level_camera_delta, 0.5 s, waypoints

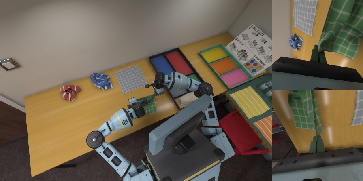R 205 1024 506, 4 99 -10, -40 11 91, 2. L -1 1015 427, -26 76 59, 31 65 -70, 2. Base. Camera 1943, 4 89 46, 100 -4 0

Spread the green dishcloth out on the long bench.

R482542544497500499498 L483542543508500503498
